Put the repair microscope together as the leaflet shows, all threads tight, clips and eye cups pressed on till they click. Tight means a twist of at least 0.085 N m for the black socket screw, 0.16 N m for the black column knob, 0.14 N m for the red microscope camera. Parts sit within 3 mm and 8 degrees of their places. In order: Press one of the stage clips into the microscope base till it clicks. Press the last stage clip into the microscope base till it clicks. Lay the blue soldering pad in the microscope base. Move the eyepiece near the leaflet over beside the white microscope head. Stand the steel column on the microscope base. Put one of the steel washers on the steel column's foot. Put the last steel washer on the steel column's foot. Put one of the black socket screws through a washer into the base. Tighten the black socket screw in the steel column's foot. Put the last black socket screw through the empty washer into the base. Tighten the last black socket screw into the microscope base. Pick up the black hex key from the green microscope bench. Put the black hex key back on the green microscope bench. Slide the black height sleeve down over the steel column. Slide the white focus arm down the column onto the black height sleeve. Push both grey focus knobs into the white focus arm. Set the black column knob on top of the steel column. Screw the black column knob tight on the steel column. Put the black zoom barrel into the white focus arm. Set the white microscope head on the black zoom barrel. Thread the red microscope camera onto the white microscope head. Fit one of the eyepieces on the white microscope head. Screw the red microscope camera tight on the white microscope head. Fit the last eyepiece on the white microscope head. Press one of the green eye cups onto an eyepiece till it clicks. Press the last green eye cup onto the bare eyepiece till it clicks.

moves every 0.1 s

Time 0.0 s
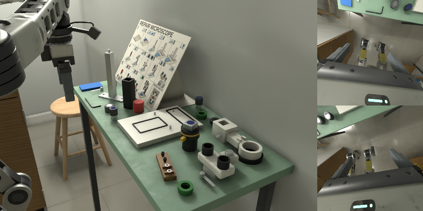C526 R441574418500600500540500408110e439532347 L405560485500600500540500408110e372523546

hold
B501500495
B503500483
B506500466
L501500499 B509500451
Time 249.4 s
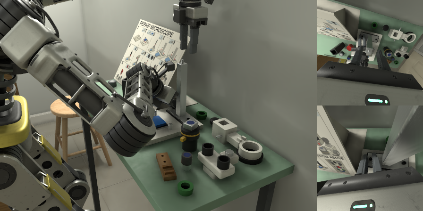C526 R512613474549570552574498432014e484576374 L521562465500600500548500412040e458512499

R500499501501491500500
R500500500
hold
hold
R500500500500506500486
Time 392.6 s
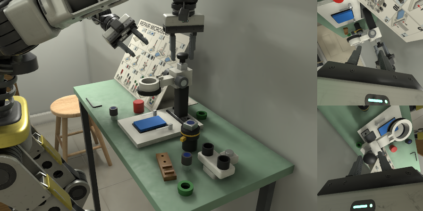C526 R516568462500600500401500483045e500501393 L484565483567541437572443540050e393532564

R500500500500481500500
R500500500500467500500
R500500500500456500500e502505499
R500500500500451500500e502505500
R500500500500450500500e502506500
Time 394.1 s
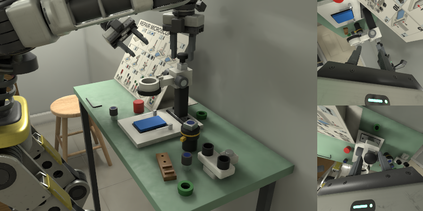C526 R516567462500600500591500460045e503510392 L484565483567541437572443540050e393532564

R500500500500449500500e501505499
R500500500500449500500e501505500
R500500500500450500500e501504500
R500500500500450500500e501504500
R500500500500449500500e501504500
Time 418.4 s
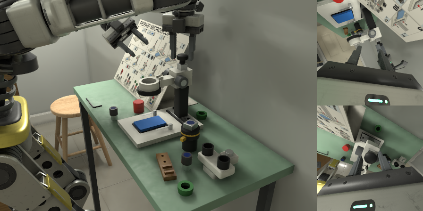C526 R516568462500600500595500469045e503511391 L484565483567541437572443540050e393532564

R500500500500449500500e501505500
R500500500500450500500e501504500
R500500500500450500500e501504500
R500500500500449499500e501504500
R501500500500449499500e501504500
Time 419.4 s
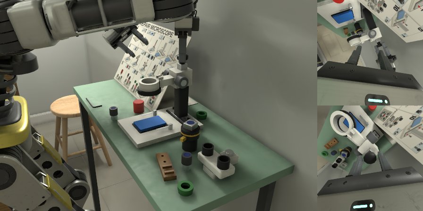C526 R516568462500600500498500600045e504515391 L484565483566541437572443540050e393532564

R500500500500449499500e501503500
R500500500500450500500e501503500
R500500500500450500500e500503500
R500501500500456500500e500503500
R500499500500468500500
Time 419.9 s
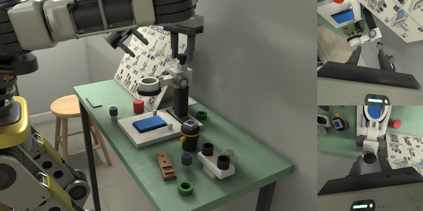C526 R516568462500600500420500559045e504517391 L484565483566541437572443540050e393532564

R500500500500481500500
R500501500500492500500
R500500500
hold
hold
R500500500500500500460
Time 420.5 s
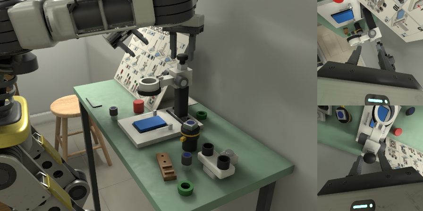C526 R516568462500600500411500545045e504517391 L484565483567541437572443540050e393532564

R500500500500500500460
R500500500500500500460
R499500500500500500490
R499500500500505500490
R499500500500513500490
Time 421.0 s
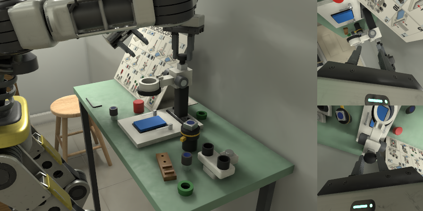C526 R517568462500600500412500547035e504517391 L484565483567541437572443540050e393532564

R499500500500525500500
R499500500500539500500
R499500500500548500500e499495500
R499500501500550500500e499494501
R499500501500551500500e500496501
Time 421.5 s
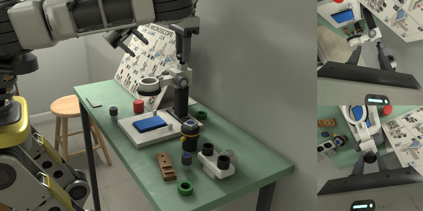C526 R517568462500600500473500596035e504516391 L484565483567541437572443540050e393532564

R499500501500551500500e500497500
R499500501500550500500e499496500
R499500501500550500500e499497500
R499499501500551500500e499497500
R499499501501551500500e499496500
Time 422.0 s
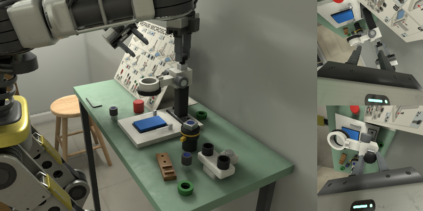C526 R517568462501600500563500578035e504514391 L484565483566541437572443540050e393532564

R499499501501550500500e499496500
R499499501501550500500e499496500
R499499501501550500500e499496500
R499499501501550500500e499495500
R499499501501550500500e500495500
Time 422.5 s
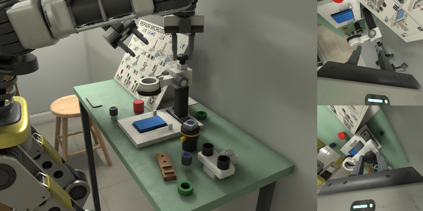C526 R517568462500600500600500495035e503512392 L484565483567541437572443540050e393532564

R499499501501551500500e500495500
R499499501501551500500e499495500
R499499501501550500500e498495500
R499499501501550500500e499495500
R499499501501550500500e499495500
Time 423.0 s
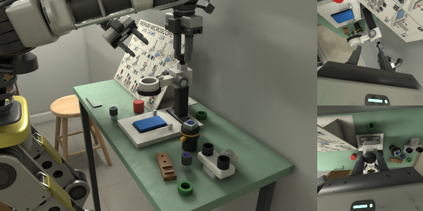C526 R517568462500600500554500416035e503509392 L484565483567541437572443540050e393532564

R499499501501544500500
R499499501500532500500
R499499501500519500500
hold
R499499501500502500500
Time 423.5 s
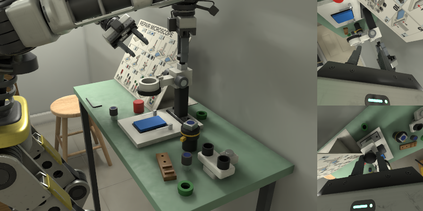C526 R517568462500600500515500401035e502508392 L484565483567541437572443540050e393532564

hold
hold
R499499501500503500500
R499499500500506500500
R499499500500507500500
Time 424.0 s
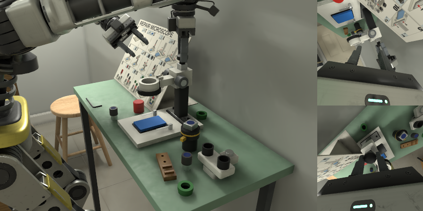C526 R517568462500600500509500400035e502508392 L484565483567541437572443540050e393532564

R499499500500507500500
hold
hold
R499499500500505500500
R499499500500510500500
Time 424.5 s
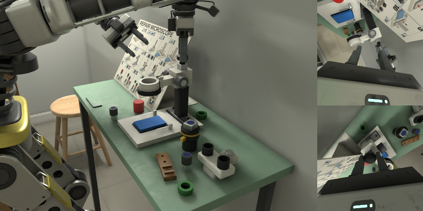C526 R517568462500600500500500400035e502508392 L484565483567541437572443540050e393532564

R499499500500512500500
R499499500500511500500
R499499500500508500500
hold
hold
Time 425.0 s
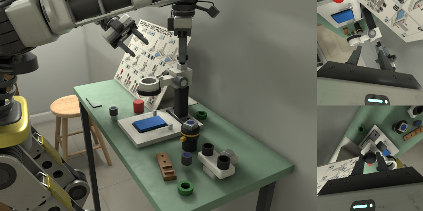C526 R517568462500600500487500401035e502508392 L484565483567541437572443540050e393532564

R499499500500500500515
hold
hold
hold
R501499500
R500494500e498493500
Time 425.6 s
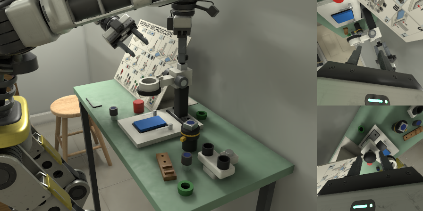C526 R516567462500600500487500401050e502508392 L484565483567541437572443540050e393532564

R500488500
R500485500
R500486500
R500491500
hold
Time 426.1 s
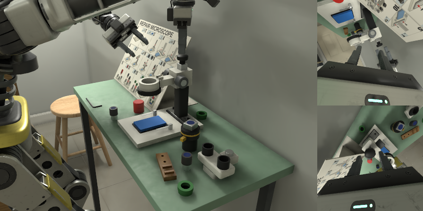C526 R516561462500600500487500401050e501504392 L484565483567541437572443540050e393532564

R500500500
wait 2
R500499497500499500500
R501498494500497500500
R503496489500493500500
R504496484500489500500
R503499480500487500500
